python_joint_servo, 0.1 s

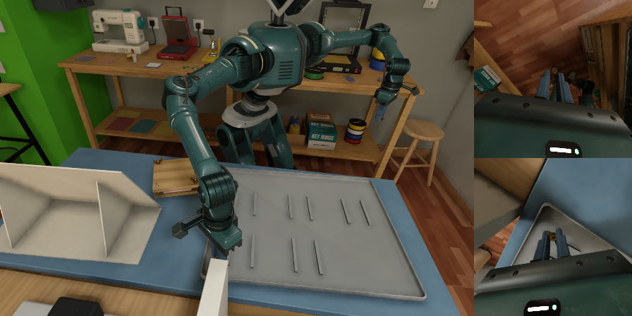R joints 99 79 -118 61 -79 73 76, 395 -648 46, 1 -1 -100, -99 10 -1, 13. L joints 102 56 -107 113 -87 81 56, 420 241 107, 0 0 -100, 0 -100 0, 14. Torso joints 374. Base. Camera 686 -910 620, -55 59 -59, 72 69 3
right.servo_j([1.725, 1.382, -2.055, 1.070, -1.382, 1.280, 1.329])
right.gripper.move(0.013)
left.servo_j([1.772, 0.975, -1.864, 1.972, -1.519, 1.415, 0.977])
left.gripper.move(0.014)
torso.move(0.374)
base.move(0.000, 0.000, 0.000)

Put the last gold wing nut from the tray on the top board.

right.servo_j([1.751, 1.389, -2.035, 1.162, -1.426, 1.312, 1.231])
right.gripper.move(0.009)
left.servo_j([1.765, 0.944, -1.860, 1.970, -1.519, 1.409, 1.089])
left.gripper.move(0.009)
